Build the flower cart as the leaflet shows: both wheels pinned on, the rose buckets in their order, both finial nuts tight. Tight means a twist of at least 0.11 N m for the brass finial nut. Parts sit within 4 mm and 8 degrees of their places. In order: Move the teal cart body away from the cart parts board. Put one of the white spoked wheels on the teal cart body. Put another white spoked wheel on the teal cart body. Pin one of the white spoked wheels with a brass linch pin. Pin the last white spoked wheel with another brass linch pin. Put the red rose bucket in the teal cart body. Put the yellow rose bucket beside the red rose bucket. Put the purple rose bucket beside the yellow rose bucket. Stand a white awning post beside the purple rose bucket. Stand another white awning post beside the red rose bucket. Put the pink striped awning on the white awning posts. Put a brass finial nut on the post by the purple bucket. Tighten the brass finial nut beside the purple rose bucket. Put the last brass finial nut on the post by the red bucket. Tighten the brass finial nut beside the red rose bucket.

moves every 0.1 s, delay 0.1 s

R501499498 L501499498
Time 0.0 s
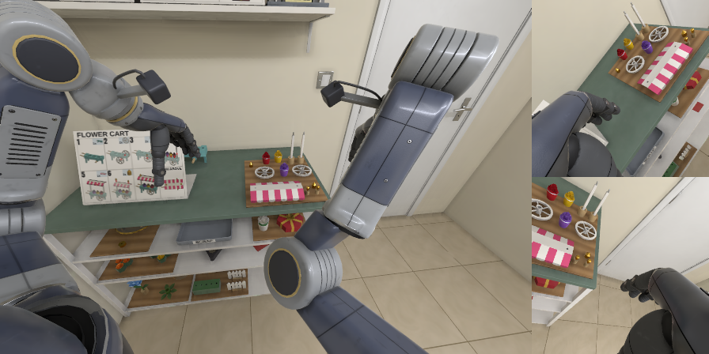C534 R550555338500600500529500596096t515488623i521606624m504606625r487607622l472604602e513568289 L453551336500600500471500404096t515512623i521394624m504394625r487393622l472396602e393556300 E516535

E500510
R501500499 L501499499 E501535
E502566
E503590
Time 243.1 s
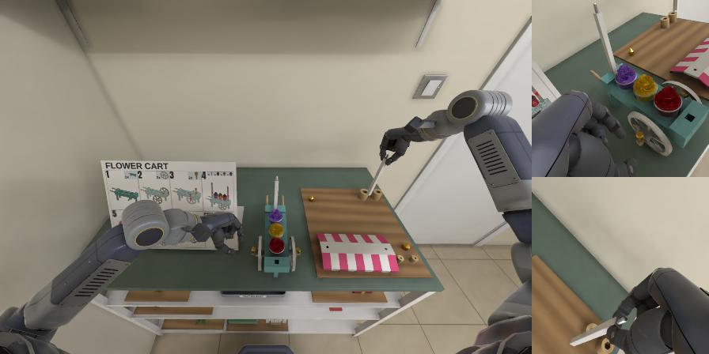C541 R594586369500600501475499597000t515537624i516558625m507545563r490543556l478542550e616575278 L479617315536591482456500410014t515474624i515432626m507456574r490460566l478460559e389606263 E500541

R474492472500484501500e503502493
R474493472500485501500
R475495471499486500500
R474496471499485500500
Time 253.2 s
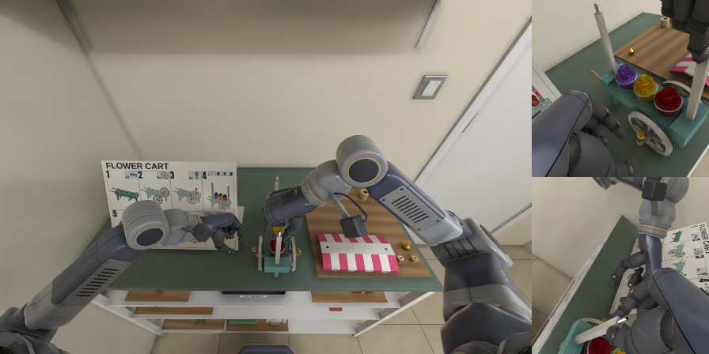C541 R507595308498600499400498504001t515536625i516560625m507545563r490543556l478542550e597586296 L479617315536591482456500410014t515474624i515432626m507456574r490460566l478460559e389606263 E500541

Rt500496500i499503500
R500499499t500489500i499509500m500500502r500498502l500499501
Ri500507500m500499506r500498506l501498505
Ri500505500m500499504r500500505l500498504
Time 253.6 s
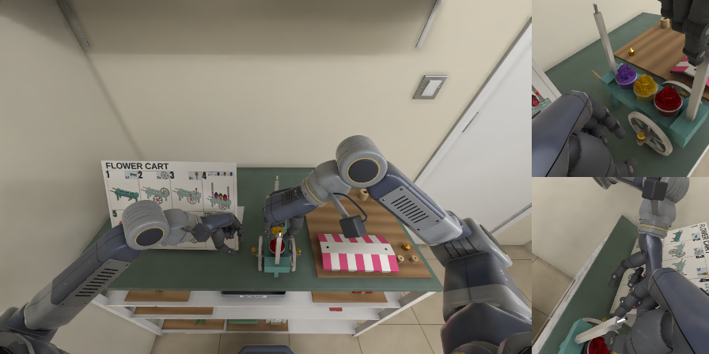C541 R507595308498600499400498504011t515529625i515566625m507545564r490541557l478541551e597586296 L479617315536591482456500410014t515474624i515432626m507456574r490460566l478460559e389606263 E500541

Rm500499507r500500503l501498505
Rm500501504r500500502l500499504
Rm500501504r500500502l501499504
R500499499m500500502r500500502l500500502
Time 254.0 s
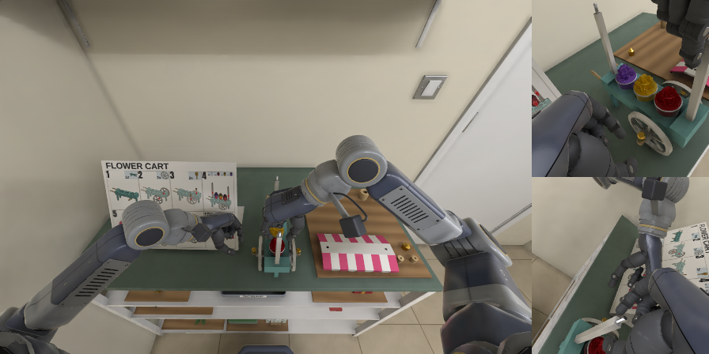C541 R507595308498600499400498504017t515525624i515569625m507544571r490541562l478539557e597586296 L479617315536591482456500410014t515474624i515432626m507456574r490460566l478460559e389606263 E500541

R500496498r500500502l500500502
R499492498m500500502r500500502l500500501
R499489498m500500502r500500502e500490505
R500487498
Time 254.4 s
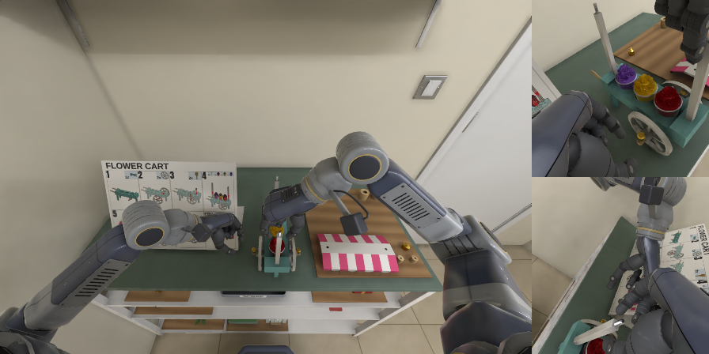C541 R507594308498600499400498504017t515524624i515569625m507544573r490541564l478539559e597585297 L479617315536591482456500410014t515474624i515432626m507456574r490460566l478460559e389606263 E500541

R500485499r500499501
R500483499
R501482499
R501483499
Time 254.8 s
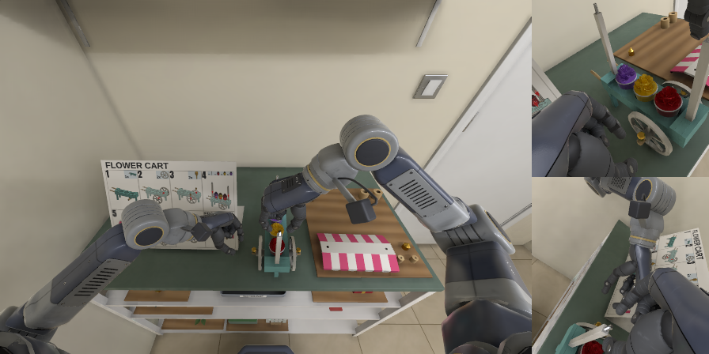C541 R507586308498600499400498504017t515524624i515569625m507544574r490540566l478539560e596579299 L479617315536591482456500410014t515474624i515432626m507456574r490460566l478460559e389605263 E500541

R500490499
R500497499
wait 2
Rt500498500i500504500m499500501
Rt500484502i500519500m499502511r500500506l501500501
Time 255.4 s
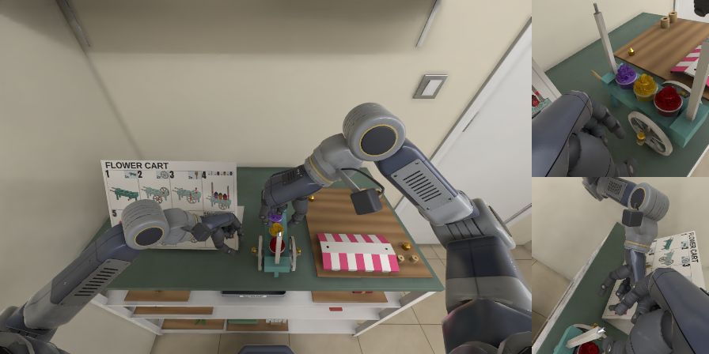C541 R507582308498600499400498504017t515524624i515569625m507544574r490540566l478539560e596576301 L479617315536591482456500410014t515474624i515432626m507456574r490460566l478460559e389605263 E500541

Rt500462497i500541493m497526534r499508527l501500515
Rt500449487i503546488m497564538r495545548l496521540
Rt500457482i505536486m497579521r498580535l492563538
Rt499475485i505522488m500557501r499580509l489583508
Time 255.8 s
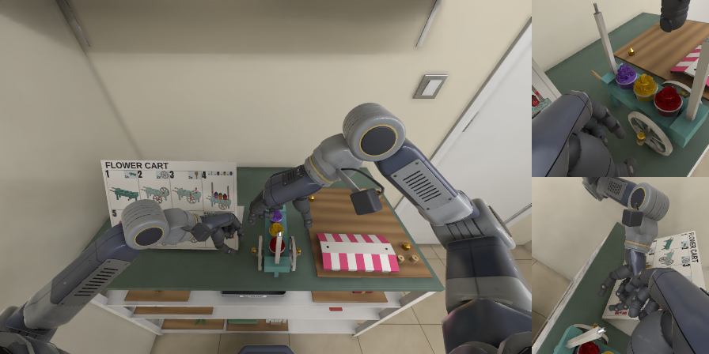C541 R507582308498600499400498504083t515490623i516607620m504569609r489549596l479539579e596576301 L479617315536591482456500410014t515474624i515432626m507456574r490460566l478460559e389605263 E500541

Rt500491492i503511492m501526494l493561488
Rt500496496m501510495r500518491l499528481
Ri501502498r500506496l501509491
R504499500501502500500t500504504i501495504m500497503r500497504l503499500
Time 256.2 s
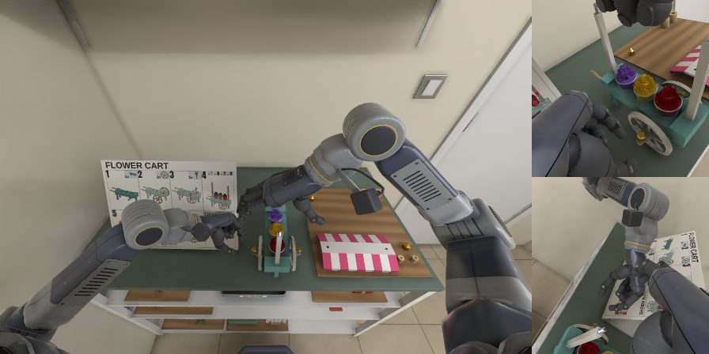C541 R507582308498600499400498504096t515464607i521629607m504628609r488629605l469622587e596576301 L479617315536591482456500410014t515474624i515432626m507456574r490460566l478460559e389605263 E500541

R510499502501505500500i500496504m500496504r500496504
R517500504500508500500i500496504m500496504r500495504
R522501505500511500500t500502500i500499500m501500500l500500501e518501484
R525501506500514499500t500505502i500497501m500499500
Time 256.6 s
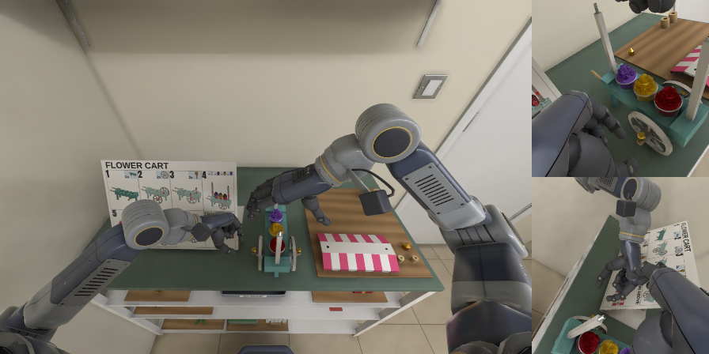C541 R512582310498600500401498514096t515468611i521625611m504625613r488625609l471620588e599577298 L479617315536591482456500410014t515474624i515432626m507456574r490460566l478460559e389605263 E500541

R527501508500515499500t500501500i500499500
R528502508500515499500t500501501i500498502m500498501
R528503507500515499500t500503502i500497502m500498501
R527503506500515499500t500505503i500496502m500498501
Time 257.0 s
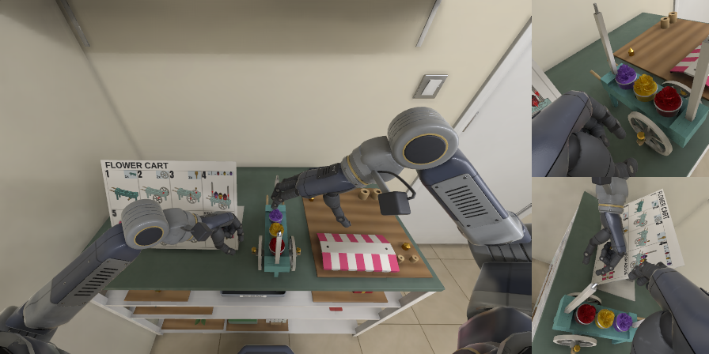C541 R524583314499600500407499536096t515471612i521623612m504624613r488625609l471621589e607578289 L479617315536591482456500410014t515474624i515432626m507456574r490460566l478460559e389605263 E500541

R525503506500515500500t500505503i500497502m500498501
R524503506500515500500t500496498i500503499m500502500e513503478
R524503506501515499500t500497499i500502499m500501500
R523505505500515499500t500495497i500503498m500502499
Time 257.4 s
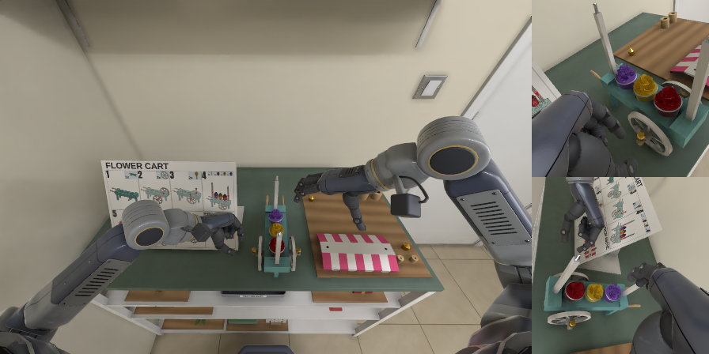C541 R535585317499600500418499557096t515473614i521621614m504623614r488625609l471621589e613581279 L479617315536591482456500410014t515474624i515432626m507456574r490460566l478460559e389606263 E500541

R522507505500515500500i500502499
R522510505500516500500t500498499
R521513505500517500500
R521516504500517499500
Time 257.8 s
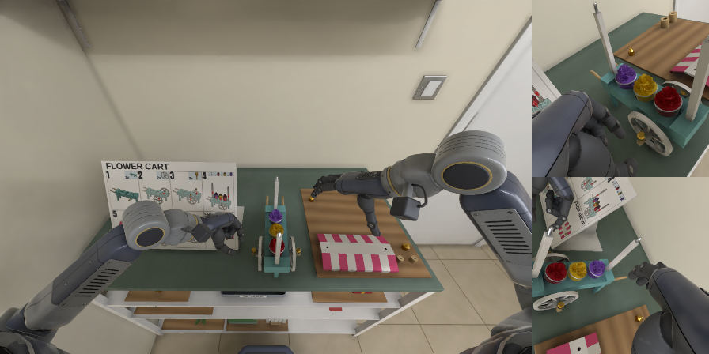C541 R545590319499600500434499575096t515470612i521624612m504624613r488625609l471621589e617585271 L479618315536591482456500410014t515474624i515432626m507456574r490460566l478460559e389606262 E500541

R521519504500517499500e504511478
R520521504501517500500
R520522504501517500500
R519522504500516500500
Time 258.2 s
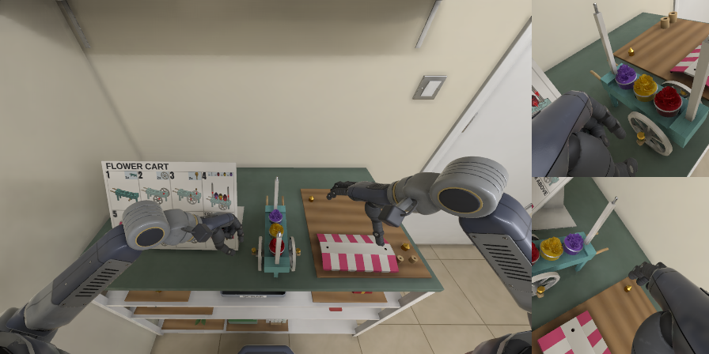C541 R555599322499600501456499590096t515469612i521624612m504624613r488625609l471621589e618591261 L479618315536591482456500410014t515474624i515432626m507456574r490460566l478460559e389606262 E500541

R518523504500515500500
R517522504500514500500e497514483
R515521503500513499500
R513520502500511499500
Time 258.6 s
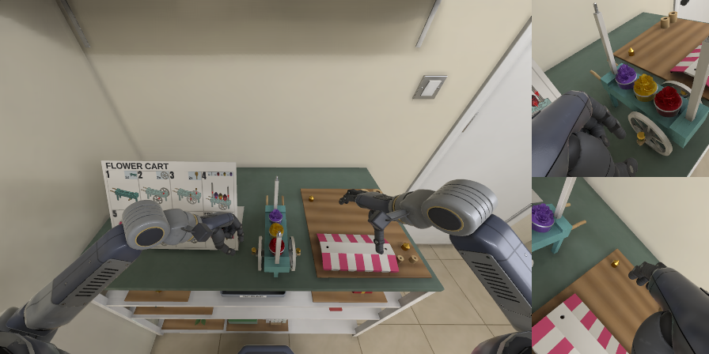C541 R562607324499600500475499597096t515469612i521624612m504624613r488625609l471621589e617598252 L479617315536591482456500410014t515474624i515432626m507456574r490460566l478460559e389606263 E500541

R511519501501509500500
R510520501501508500500
R509520501500508500500
R508519501500507500500
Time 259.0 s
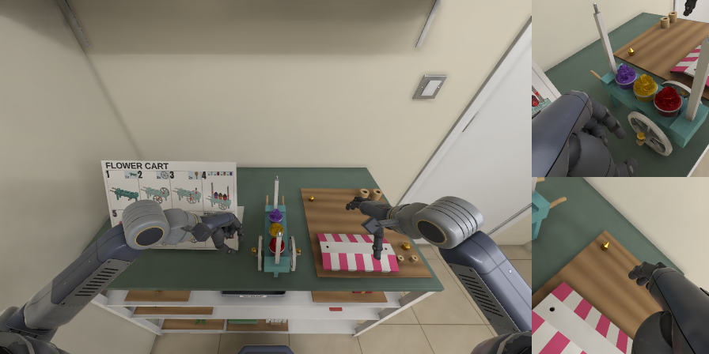C541 R568618325499600501491499600096t515469612i521624612m504624613r488625609l471621589e613604245 L479617315536591482456500410014t515474624i515432626m507456574r490460566l478460559e389606263 E500541

R507518500500506499500e494508489
R506517500500506499500
R505515500500505500500
R504513500
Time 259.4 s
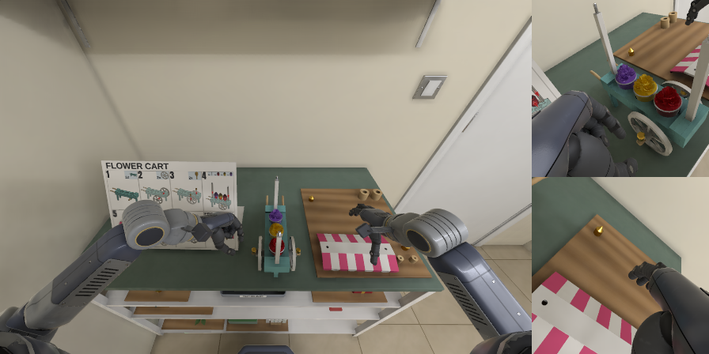C541 R571626326500600501501499600096t515469612i521624612m504624613r488625609l471621589e610609241 L479617315536591482456500410014t515474624i515432626m507456574r490460566l478460559e389606263 E500541

R502510499500501500500
R501506499
R500502499500501500500
hold
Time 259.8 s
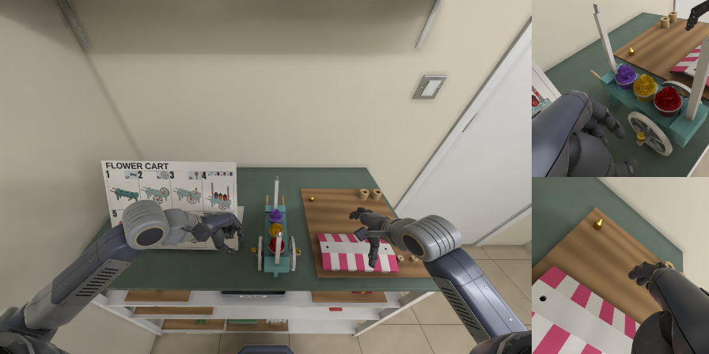C541 R572630326500600501503499600096t515469612i521624612m504624613r488625609l471621589e608611238 L479617315536591482456500410014t515474624i515432626m507456574r490460566l478460559e389606263 E500541

hold
R500499499
R500501499t500502501i500498501r500498502l501498502
R500505498t500505503i500497502m500499501
R500509498t500501501i500499501m501500500
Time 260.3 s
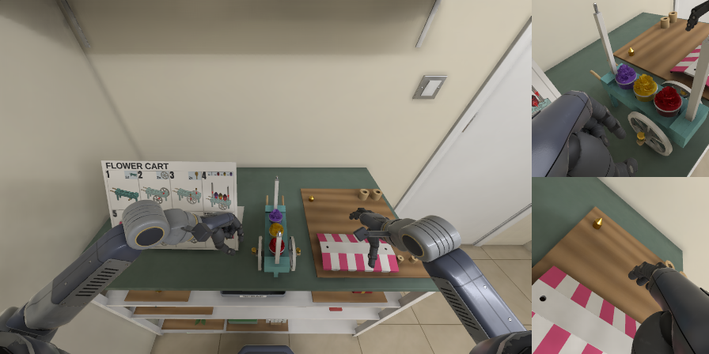C541 R572630326500600500504500600096t515470613i521623613m504624613r488624610l471620590e608611238 L479617315536591482456500410014t515474624i515432626m507456574r490460566l478460559e389606263 E500541

R500512497t500503502i500498501m500499500
R501514497t500506503i500497502m500498501
R501514498500500499500t500499499i500500501
R500514499t500499499i500499500m500500501e497502494
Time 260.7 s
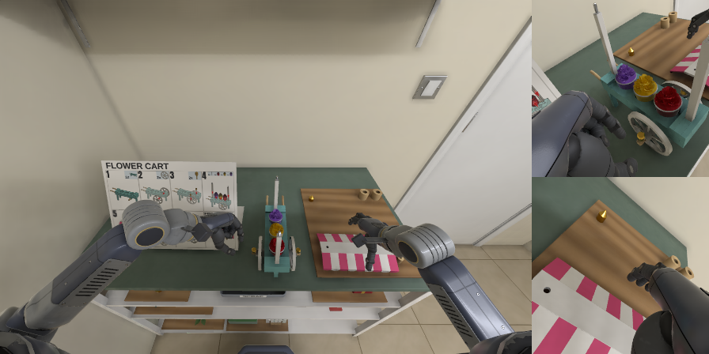C541 R572636325500600500504500600096t515475616i521620615m504623614r488623611l471619591e605614234 L479617315536591482456500410014t515474624i515432626m507456574r490460566l478460559e389606263 E500541

R500514499t500496498i500501499m500500501
R500514499i500501499
R500514499
R500512499
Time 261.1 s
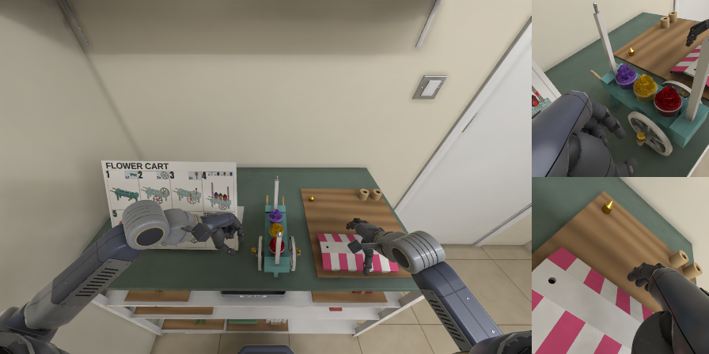C541 R572643325500600500504500600096t515472614i521621614m504623615r488623611l471619591e603615231 L479617315536591482456500410014t515474624i515432626m507456574r490460566l478460559e389606263 E500541

R500510499
R499508499
R500505499
R500503499
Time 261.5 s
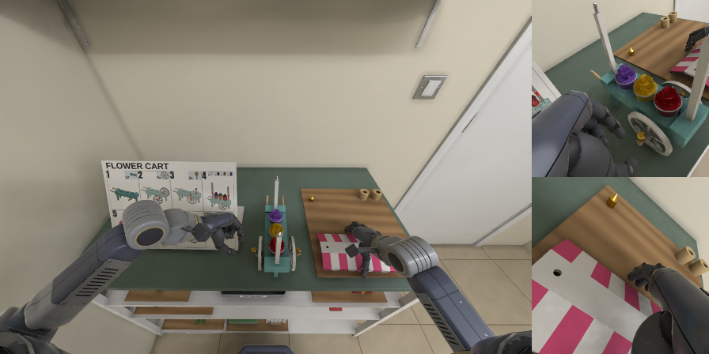C541 R572647325500600500504500600096t515472614i521622614m504623615r488623611l471619591e601617229 L479617315536591482456500410014t515474624i515432626m507456574r490460566l478460559e389606263 E500541

hold
hold
hold
R499499500t500505503i500495504m500495504r500495504l500496504
R499499501
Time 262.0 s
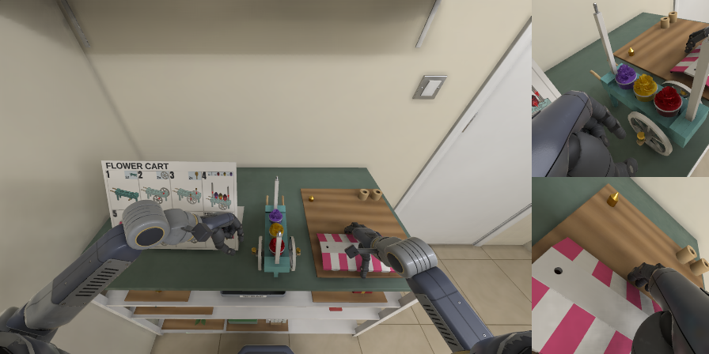C541 R572648325500600500504500600096t515472614i521622614m504622615r488623611l471619591e601617229 L479617315536591482456500410014t515474624i515432626m507456574r490460566l478460559e389606263 E500541

Ri500495504m500495504r500495504l500496504
R500500500i500494504m500494504r500494504l501495504
Ri500494504m500494504r500494504l501495504
Rt500502501i500493504m500494503r500494503l500495504
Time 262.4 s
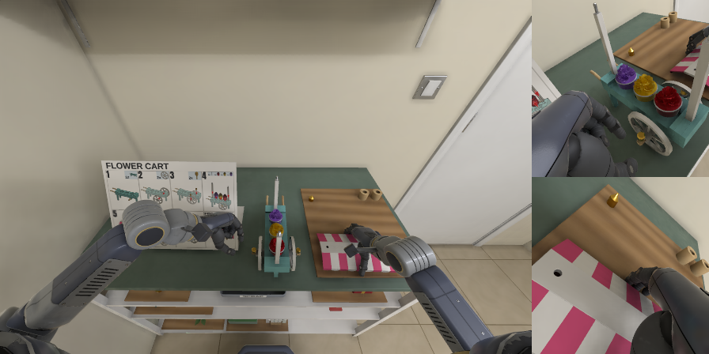C541 R572648325500600500504500600096t515476617i521616619m504617620r488617616l472614596e601617229 L479617315536591482456500410014t515474624i515432626m507456574r490460566l478460559e389606263 E500541

Rt500503502i500498501m500493503r500494503l500496503
Rt501500500m500492503r500494503l500494504
Rt500499499r499500500l500493504
Rm500492503r500500499
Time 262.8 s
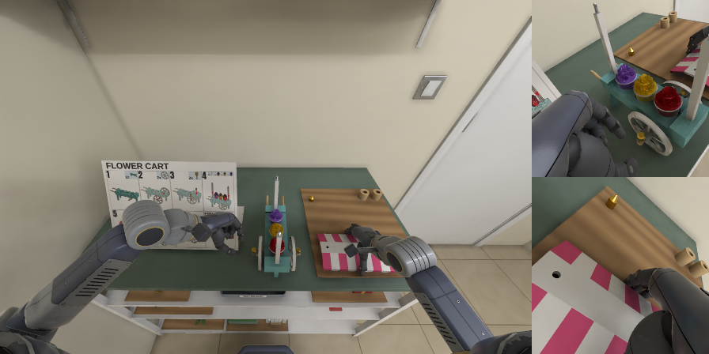C541 R572647326501600501503499600096t515476617i521612621m504613623r488610620l472606601e601617229 L479617315536591482456500410014t515474624i515432626m507456574r490460566l478460559e389606263 E500541

Rr500501499l500498501
Rm500492502l500501500
Rm500491502
R500502498
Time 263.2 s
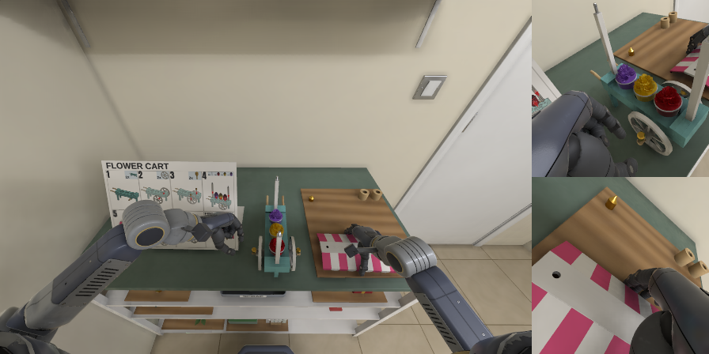C541 R572647326501600502503498600096t515476616i521612621m504612623r487611619l472603603e601617229 L479617315536591482456500410014t515474624i515432626m507456574r490460566l478460559e389606263 E500541

Rl500498501
Rl500497502
Rl500499501
hold
Rt500505502i500496502m500496501l500502499
Rt500509504i500493503m500495501r500499500
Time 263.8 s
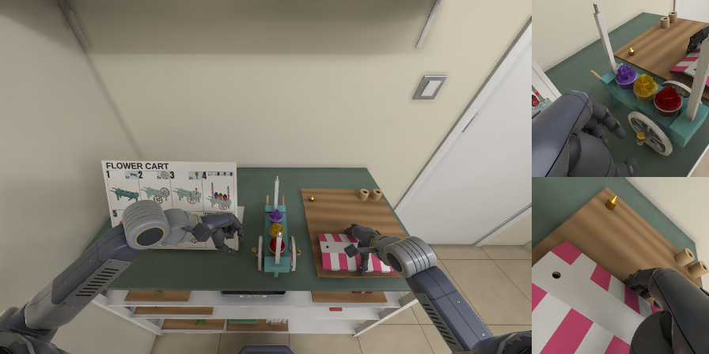C541 R572647326501600502503498600096t515476616i521612621m504611624r487611619l472601604e601617229 L479617315536591482456500410014t515474624i515432626m507456574r490460566l478460559e389606263 E500541

Ri500494502l500502499
R500501498500500500500t500501500i500498500m500498500l500499501
R501501498501500500500t499496498i500501499m500501500r500501500
Rt500495497i500503499m500502499r500502499l500501500
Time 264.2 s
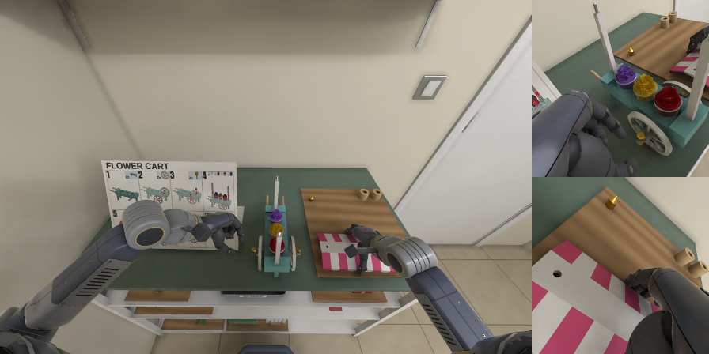C541 R572647326501600502503498600096t515478617i521612621m504612623r487612619l472602604e601617229 L479617315536591482456500410014t515474624i515432626m507456574r490460566l478460559e389606263 E500541

R500500499t500495497i500504498m500504498r500504498l500502499
Rt500496498i500504498r500504497l500502499
Rt500500499i500505496m500507495r500506496l500507496
Rt500503501i500503497m500505496l500512491
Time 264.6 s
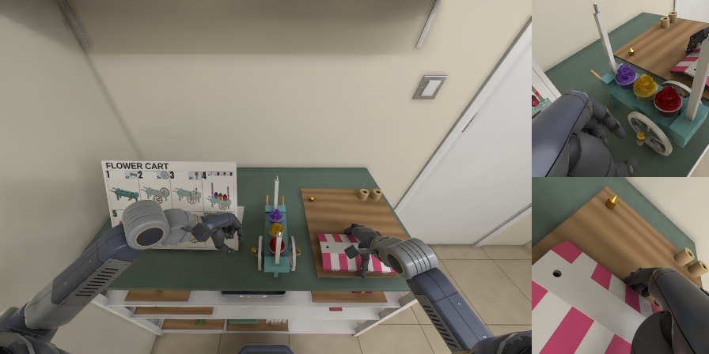C541 R572647326501600502503498600096t515472614i521616619m504616621r487616616l472603603e601617228 L479617315536591482456500410014t515474624i515432626m507456574r490460566l478460559e389606263 E500541

Rm500503497
Rm500500499l500507495
Rl499505496
hold
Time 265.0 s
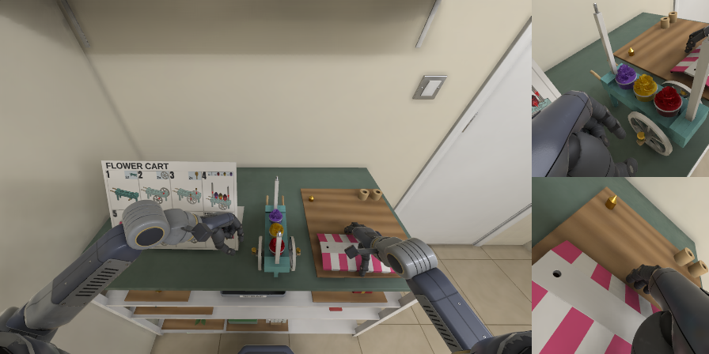C541 R572647326500600502503498600096t515475615i521619616m504619618r487620614l472613596e601617228 L479617315536591482456500410014t515474624i515432626m507456574r490460566l478460559e389606263 E500541

R500500498l500502498
R500500497
R500500497
hold
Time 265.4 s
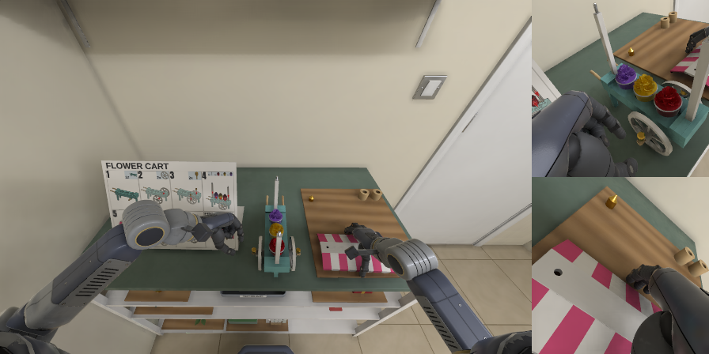C541 R572647325500600502504498600096t515475615i521619616m504619618r487620614l472614595e601617228 L479617315536591482456500410014t515474624i515432626m507456574r490460566l478460559e389606263 E500541

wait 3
Rt500502502i500496503m500496503r500495503l500496503
Rt500504503i500495503m500495503r500494504l500495504
Rt500504503i500495503m500495503l499494505
Rt500504502i500495503m500495503r500495503l499492505
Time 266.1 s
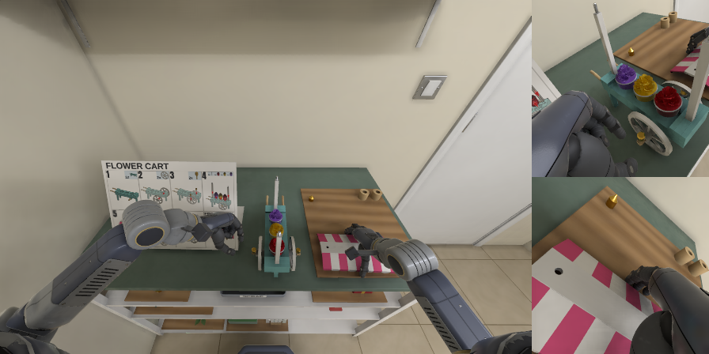C541 R572647325501600502503498600096t515477617i521616618m504616620r487616616l473609599e601617227 L479617315536591482456500410014t515474624i515432626m507456574r490460566l478460559e389606263 E500541

Rt500501500i500501500m500495503r500495503
Ri500499500m500499500l500501499
Rt500506502i500497501r500499500
Rt500512504i500494502m500498499r500497501
